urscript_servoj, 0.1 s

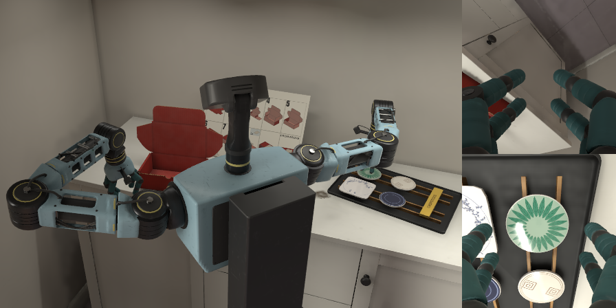R joints 111 100 -109 59 86 -89 23, 267 -730 70, 0 0 -100, 44 -90 0, 96, tips 19 -56 132, 19 55 131, -19 55 132, -19 -55 132. L joints 109 69 -95 130 101 -83 -30, 392 190 172, 14 -17 -98, 3 99 -17, 28, tips 19 22 131, 19 -22 131, -19 -23 131, -19 22 131. Torso joints 726. Base. Camera -848 548 1056, 74 -44 -51, -50 -87 1
servoj([1.9364, 1.7488, -1.9087, 1.0313, 1.5049, -1.5551, 0.4069]) # right
rq_move(37) # right
set_thumb([0.019, -0.056, 0.132]) # right
set_index([0.019, 0.055, 0.131]) # right
set_middle([-0.019, 0.055, 0.132]) # right
set_ring([-0.019, -0.055, 0.132]) # right
servoj([1.9058, 1.1971, -1.6648, 2.2614, 1.7635, -1.4411, -0.5171]) # left
rq_move(191) # left
set_thumb([0.019, 0.022, 0.131]) # left
set_index([0.019, -0.022, 0.131]) # left
set_middle([-0.019, -0.023, 0.131]) # left
set_ring([-0.019, 0.022, 0.131]) # left
set_torso([0.726])
set_base([0.000, 0.000, 0.0000])

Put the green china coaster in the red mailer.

servoj([1.9360, 1.7484, -1.9105, 1.0307, 1.5063, -1.5532, 0.4067]) # right
rq_move(31) # right
set_thumb([0.019, -0.057, 0.131]) # right
set_index([0.019, 0.057, 0.132]) # right
set_middle([-0.019, 0.057, 0.132]) # right
set_ring([-0.019, -0.057, 0.132]) # right
rq_move(192) # left
set_thumb([0.019, 0.023, 0.131]) # left
set_middle([-0.019, -0.022, 0.130]) # left
set_ring([-0.019, 0.021, 0.131]) # left
set_base([0.000, 0.000, 0.0002])
